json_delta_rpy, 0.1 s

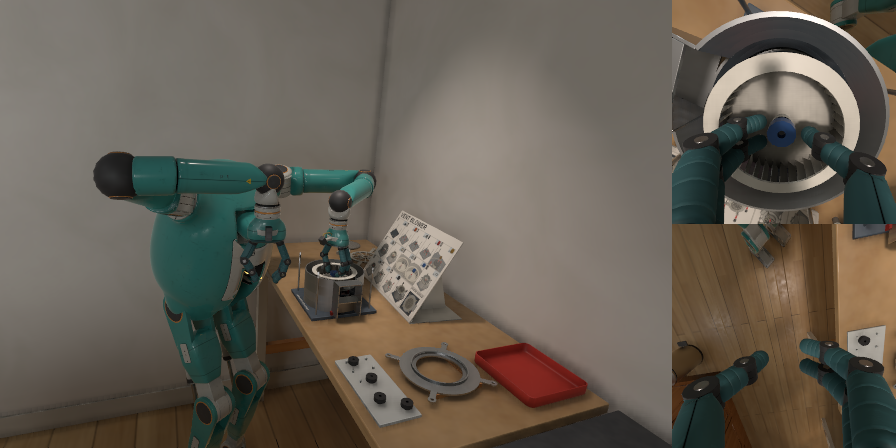R 381 -254 226, 0 0 -100, 71 70 0, 31, tips 0 -24 145, 12 24 146, -12 23 146. L 358 138 116, -1 -1 -100, -97 23 0, 34, tips 0 26 146, 12 -25 147, -12 -25 146. Base. Camera 967 -1000 615, -46 85 -25, 87 49 8

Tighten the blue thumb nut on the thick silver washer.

{"left": {"position": {"x": 0.2, "y": -0.3, "z": -0.4}, "rotation": {"roll": 0.3, "pitch": -0.1, "yaw": 12.4}}}
